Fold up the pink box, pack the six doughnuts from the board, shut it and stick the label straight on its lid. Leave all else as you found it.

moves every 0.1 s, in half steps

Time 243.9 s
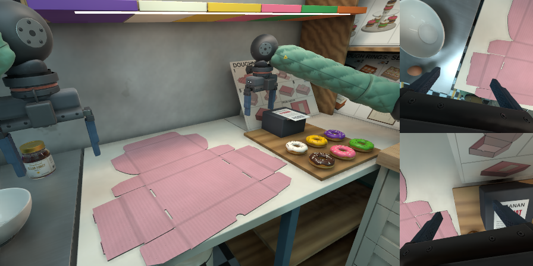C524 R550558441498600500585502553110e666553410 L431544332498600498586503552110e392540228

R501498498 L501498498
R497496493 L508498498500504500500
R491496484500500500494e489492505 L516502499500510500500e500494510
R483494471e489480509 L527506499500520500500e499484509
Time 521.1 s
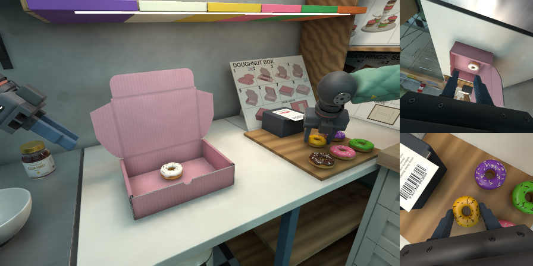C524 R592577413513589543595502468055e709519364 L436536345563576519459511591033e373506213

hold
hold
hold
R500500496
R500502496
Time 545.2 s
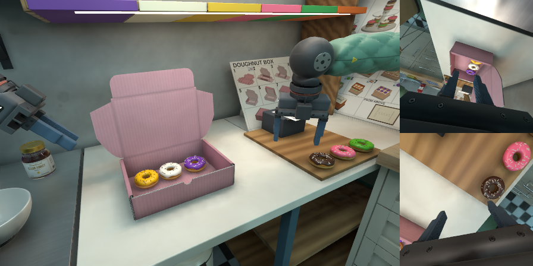C524 R563561384501599511595502470090e689510381 L436536345563576519459511591033e373505213

R588516494487504505500
R581538493487504503503
R556556494490502502500
R530564497e518518482
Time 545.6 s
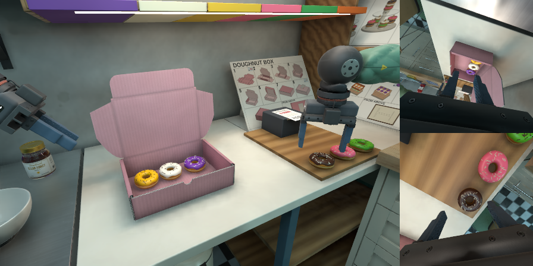C524 R579569384498600503595502467092e706518367 L436536345563576519459511590033e373505213

R510554498498500499497 Le499508511
R502540496
R499520497
R500504496
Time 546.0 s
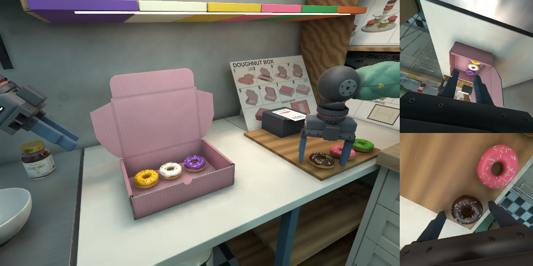C524 R581578384499600501595502467093e707520366 L436537345563576519459512590033e373506214

R500496496500500500508
R501496498500500500508
hold
R499498497
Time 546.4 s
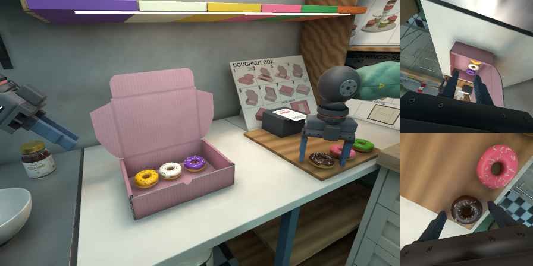C524 R581578384499600501595502467090e707520366 L436536345563576519459511591033e373506214

R499498497500500500497
hold
R501496498502500501497
hold
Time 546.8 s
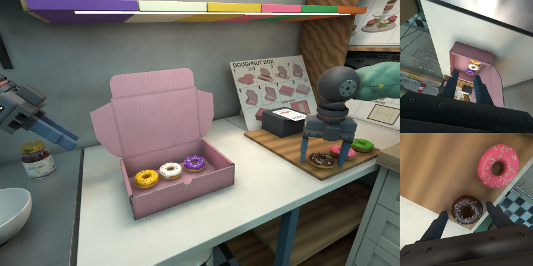C524 R581578384499600501595502467084e707520366 L436536345563576519459511591033e373506213

R499496497500500500497
R499498497
R501498498500500500497
hold
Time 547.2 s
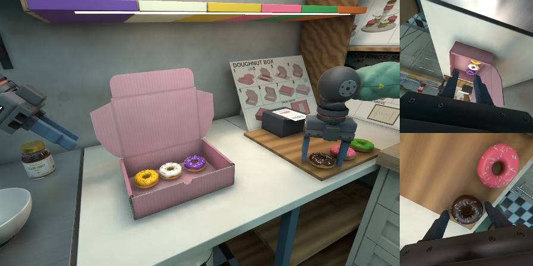C524 R581578384498600502595502467078e707520366 L436536345563576519459511591033e373506213

R499496497500500500497
R499496497
R501498498500500500497
R501498498
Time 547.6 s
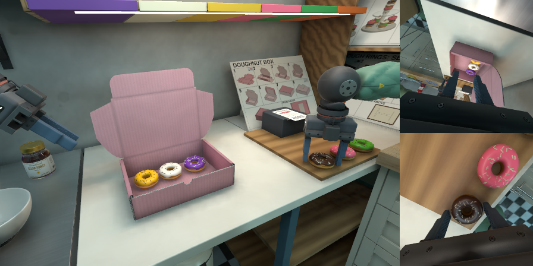C524 R581578384498600501595502467072e707520366 L436536345563576519459511591033e373506213

R499496497500500500497
R499496497
R501498498500500500497
R501498498
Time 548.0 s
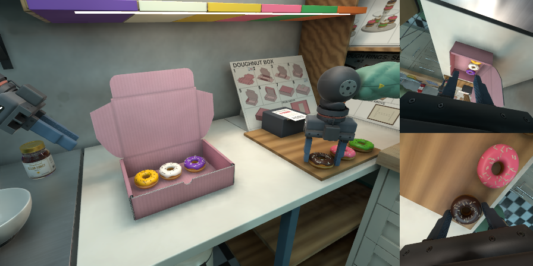C524 R581578384498600501595502467066e707520366 L436536345563576519459511591033e373506213

R499496497501500498497
R499496497
R499498497502500501497
R501498498
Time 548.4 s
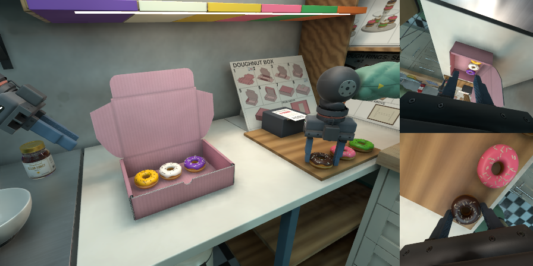C524 R581578384499600502595502467060e707520366 L436536345563576519459511591033e373506214

R501496498500500500497
hold
R499498497500500500497
hold
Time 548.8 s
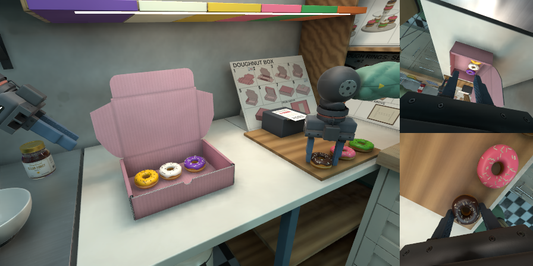C524 R581578384499600502595502467055e707520366 L436536345563576519459511591033e373506213

hold
R501496498
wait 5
R497496496
hold
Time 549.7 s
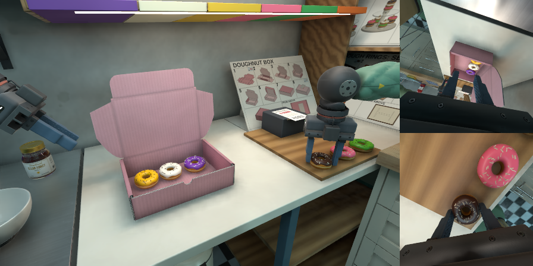C524 R581578384499600502595502467055e707520366 L436536345563576519459511591033e373506213

hold
hold
R500480496
R497460496
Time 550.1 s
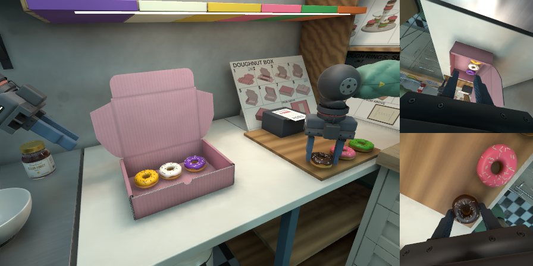C524 R580576384499600502595502467055e707520366 L436536345563576519459511591033e373506213

R481440493e476476522
R462432488
R441436484
R427446480
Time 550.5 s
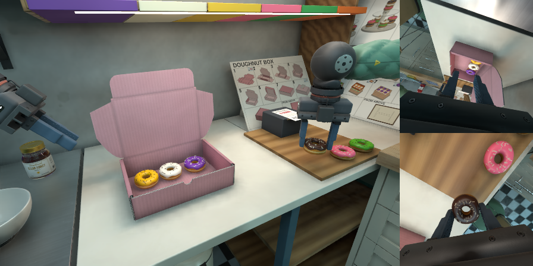C524 R571564382499600502595502467055e700515372 L436536345563576519459511590033e373506213

R424460478
R419468478e412460561
R419480480
R416486481
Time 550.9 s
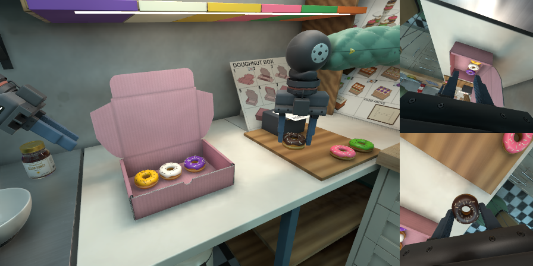C524 R556559378499600502594502467055e684507384 L436536345563576519459511591033e373507214

R415492478
R415496478e399474550
R415496478
R414496480
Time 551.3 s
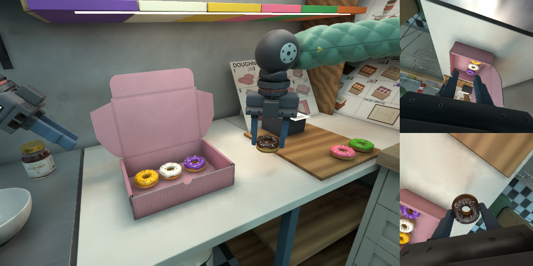C524 R538558374499600502594501467055e663501394 L436536345563576519459511591033e373506213

R412498479e393484536
R415498478
R415498478
R414498480e395490522
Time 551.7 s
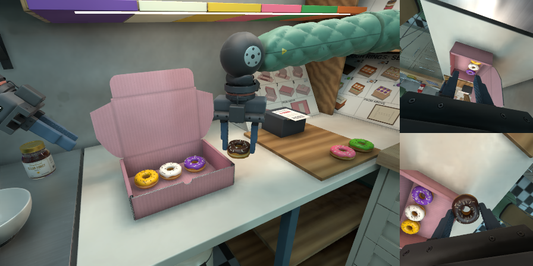C524 R517558369499600502594501467055e642497401 L436536345563576519459511591033e373506213

R416496481
R415496478
R415498478e398496512
R414500480
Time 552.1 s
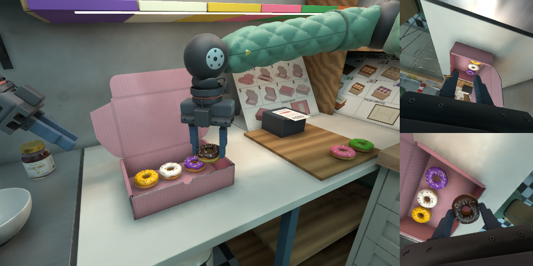C524 R498558365499600502595501467055e621495403 L436536345563576519459511591033e373507213

R414498480
R415498478e399500501
R417496479
R419498478
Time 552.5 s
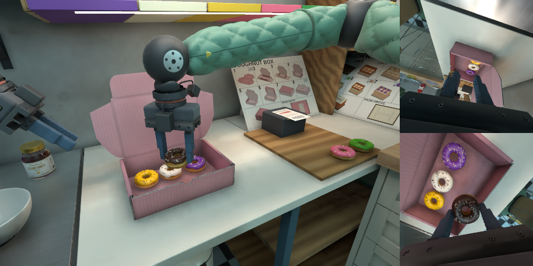C524 R482558361499600502595501467055e601493403 L436536345563576519459511591033e373506213

R423508480
R427520484e415516491
R453548492
R479572498
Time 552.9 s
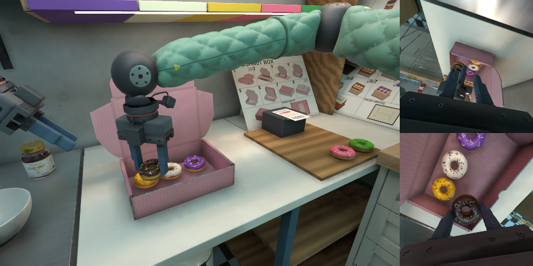C524 R467566358500600502595501467055e586495402 L436536345563576519459511591033e373506213

R494580499
R500570500
R502554501e486534502
R502538501
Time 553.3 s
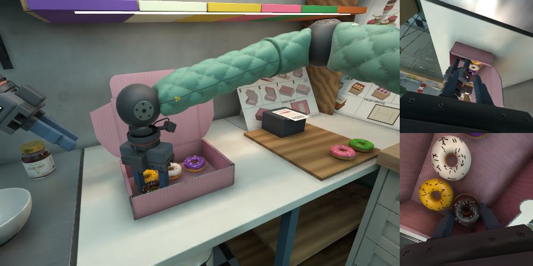C524 R466580359499600502595502467055e583504403 L436537345563576519459511591033e373506213

R501516498
hold
R503498499
hold
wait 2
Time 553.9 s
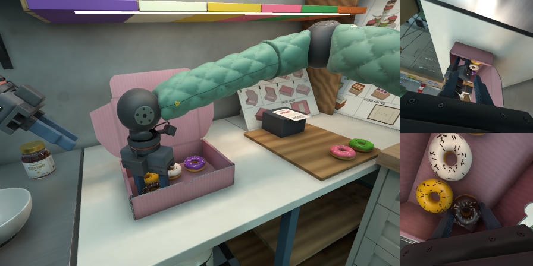C524 R466581358499600502595502467055e582505403 L436536345563576519459511591033e373506213

R504498500
hold
R504498500
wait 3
R503498499500500500518
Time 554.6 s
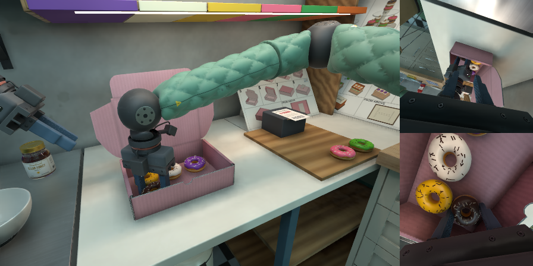C524 R466581359499600502595502467055e583505403 L436536345563576519459511591033e373506213

hold
hold
hold
hold
hold
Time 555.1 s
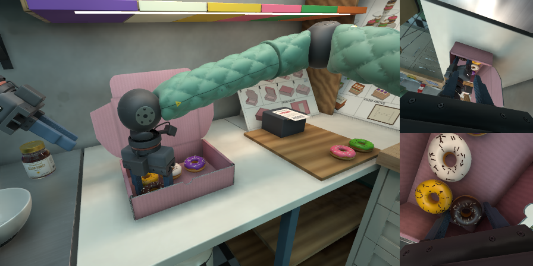C524 R466582359499600502595502467073e583505403 L436536345563576519459511591033e373506213

R503486499
R504466500
R505438498
R508412497
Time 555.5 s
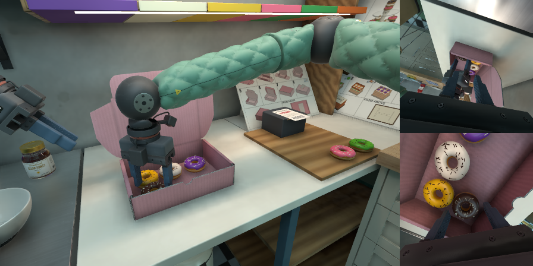C524 R467573358499600502595502467073e584502403 L436536345563576519459511591033e373506213

R524412501500500500504e523462498
R557432511
R561462512
R538484510500500500497
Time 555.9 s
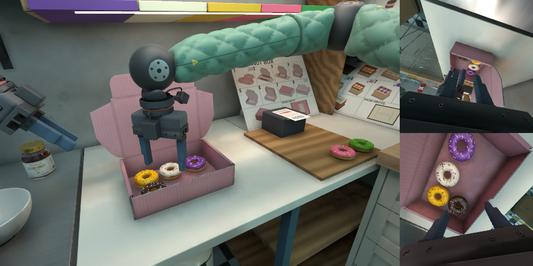C524 R476561360498600502595502467077e594495403 L436536345563576519459511590033e373506213

hold
hold
hold
hold
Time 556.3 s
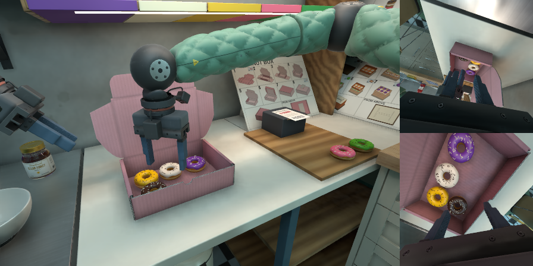C524 R476561360499600502595502467074e594495403 L435537345563575519459511590033e373506213

hold
hold
hold
R540498509500500500505
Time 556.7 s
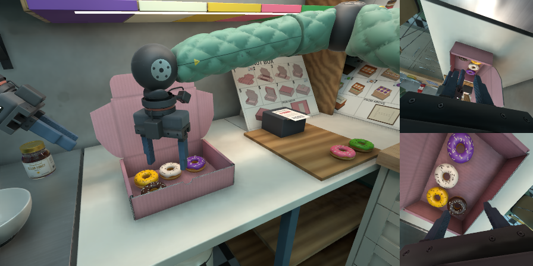C524 R477561360499600502595502468074e595495403 L436536345563576519459511591033e373506213

R581498518500500500504e577508507
R605498527
R607496528
R602496528e603512500
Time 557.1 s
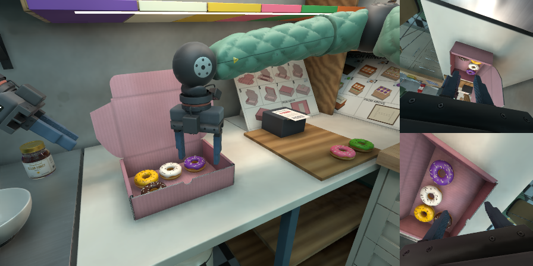C524 R495561365499600502595502467078e615496404 L436536345563576519459511591033e373506213

R598498527500500500503
R598498524
R599498525498500499505e600518487
R603498527
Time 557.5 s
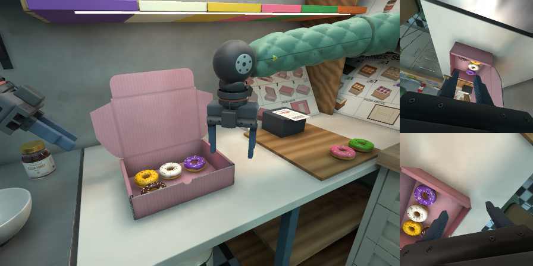C524 R515561371498600502595502467083e638498402 L436536345563576519459511590033e373506213

R602498528
R601502526e602522470
R599498525501500498504
R599498525
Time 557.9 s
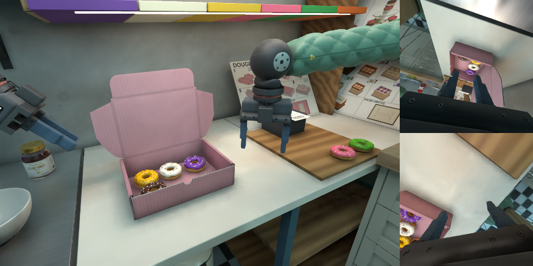C524 R536562377498600501595502468087e662502395 L436536345563576519459511591033e373506213

R600496527
R601498526e598526450
R599498525500500500503
R598498522
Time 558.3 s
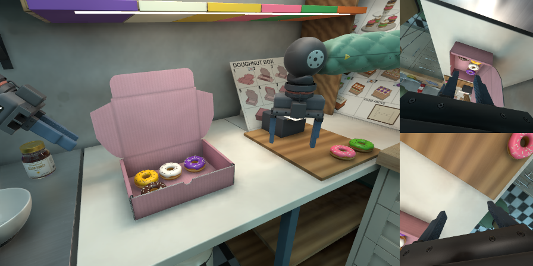C524 R560562383498600501595502468090e685508384 L436536345563576519459511590033e373507213

R598496522
R597498521e579526439
R598498522501500498503
R601498526
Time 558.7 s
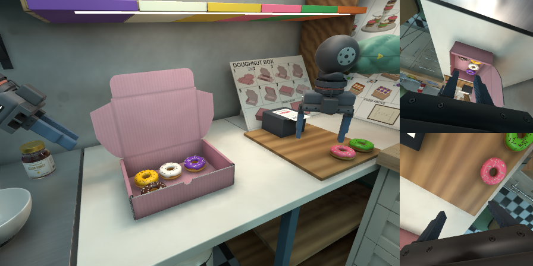C524 R580562388498600502595502468093e704515369 L436536345563576519459511591033e373506213

R599504525501500498497
R597516526
R587532523
R563550513
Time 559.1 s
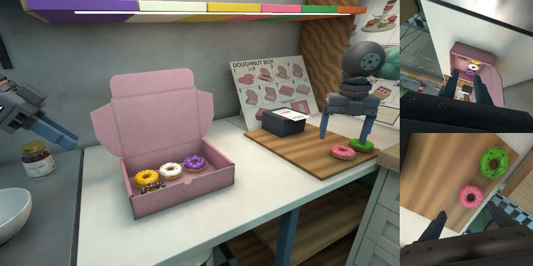C524 R599567393499600502595502468090e719523352 L436536345563576519459511590033e373506213

R536560504
R513554502
R500544500500500500503
R496522498
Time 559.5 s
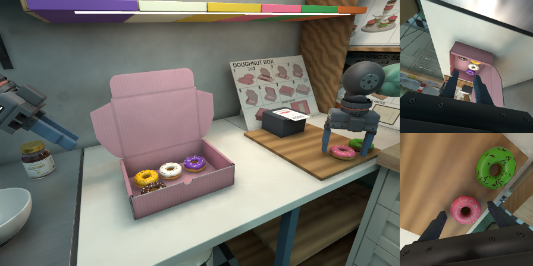C524 R602578394499600501595502468090e722525348 L436536345563576519459511590033e373506214

hold
R500496496502500501497
hold
hold
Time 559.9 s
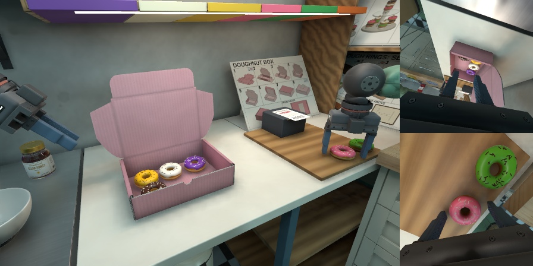C524 R602578394498600502595502468090e722525348 L436536345563576519459511591033e373506214

R498496499500500500497
hold
R499496497500500500497
hold
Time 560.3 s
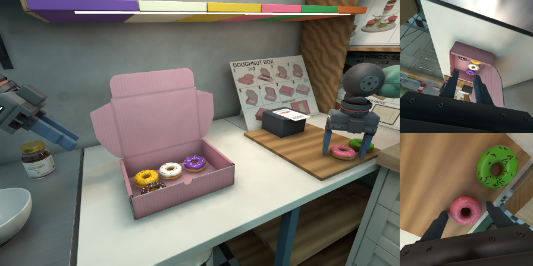C524 R602578394498600502595502468084e722525348 L436536345563576519459511591033e373506214

R501498498500500500497
R501498498
R499496497500500500497
hold
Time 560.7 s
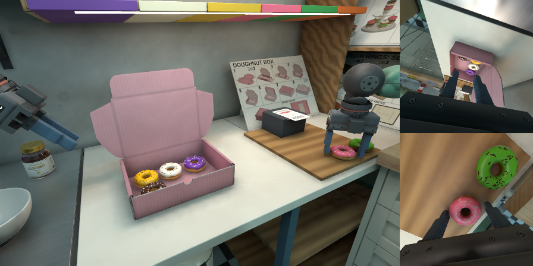C524 R602578394498600502595502468078e722525348 L436536345563576519459511590033e373506214

R499496497500500500497
hold
R501498498501500498497
hold
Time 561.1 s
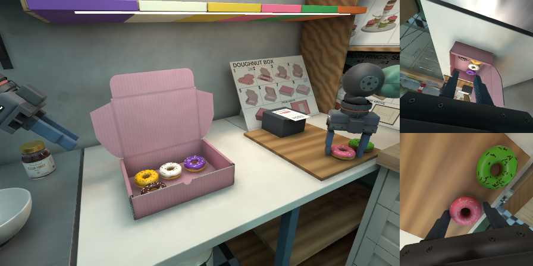C524 R602579394499600502595502468072e722525348 L436536345563576519459511590033e373506214

R499496497500500500497
hold
R499496497500500500497
hold
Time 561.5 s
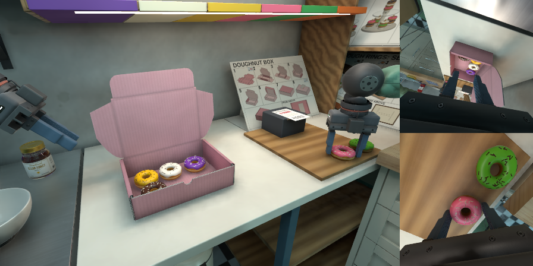C524 R602578394499600501595502468066e722525348 L436536345563576519459511591033e373506214

R499496497500500500497
hold
R499496497500500500497
hold
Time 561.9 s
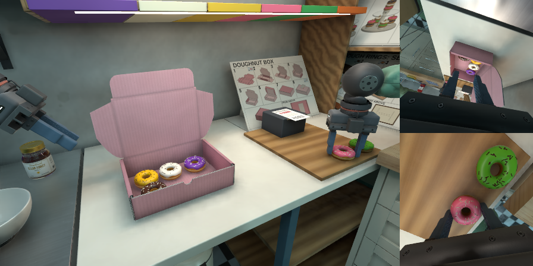C524 R602578394499600501595502468060e722525348 L436536345563576519459511591033e373506214

R501498498502500501497
hold
R499496497500500500497
R499496497
